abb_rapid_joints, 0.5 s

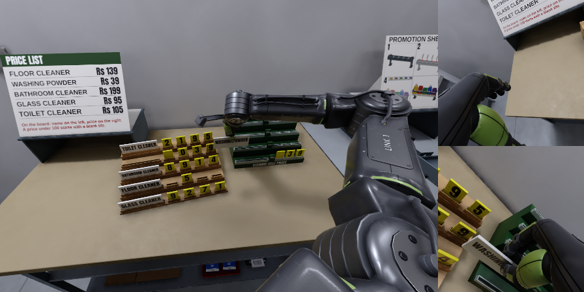R joints 104 70 -106 113 52 -81 72, 491 -397 164, -2 -18 -98, 89 -45 7, 1, tips 15 38 124, 24 53 125, 7 54 126, -10 43 56, -22 42 51. L joints 97 63 -60 115 79 -98 48, 450 275 336, 0 0 -100, -100 0 0, 96, tips 15 12 123, 21 -106 124, 4 -106 125, -13 -107 122, -28 -104 102. Torso joints 410. Base. Head -36 40. Camera 91 -51 568, 62 -45 -64, -59 -81 0
T_ROB_R: MoveAbsJ [104.4,69.9,-106.2,113.3,51.6,-80.7,71.7], vmax, fine, tool0;
T_ROB_R: g_MoveTo 0.7;
T_ROB_R: Set_thumb [15.0,37.7,124.0];
T_ROB_R: Set_index [23.9,53.2,125.3];
T_ROB_R: Set_middle [6.6,53.5,125.6];
T_ROB_R: Set_ring [-10.3,42.7,55.6];
T_ROB_R: Set_little [-21.9,41.5,50.6];
T_ROB_L: MoveAbsJ [97.0,62.9,-60.4,115.0,79.1,-97.6,48.0], vmax, fine, tool0;
T_ROB_L: g_MoveTo 96.0;
T_ROB_L: Set_thumb [15.1,12.0,123.1];
T_ROB_L: Set_index [21.1,-105.7,124.2];
T_ROB_L: Set_middle [4.0,-106.2,125.3];
T_ROB_L: Set_ring [-12.5,-106.9,121.5];
T_ROB_L: Set_little [-28.1,-104.4,102.2];
Set_torso [409.5];
Set_base [0.0,0.0,0.0];
Set_head [-35.8,40.0];

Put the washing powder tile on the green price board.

T_ROB_R: MoveAbsJ [97.6,83.3,-108.9,113.9,44.0,-69.1,68.0], vmax, fine, tool0;
T_ROB_R: g_MoveTo 0.0;
T_ROB_R: Set_thumb [16.1,48.1,120.1];
T_ROB_R: Set_index [22.4,47.7,123.4];
T_ROB_R: Set_middle [5.7,49.1,123.1];
T_ROB_R: Set_ring [-10.7,43.0,55.2];
T_ROB_R: Set_little [-21.6,41.7,50.4];
T_ROB_L: MoveAbsJ [97.0,62.8,-60.5,114.9,79.0,-97.6,47.9], vmax, fine, tool0;
Set_base [-0.1,-0.1,0.0];
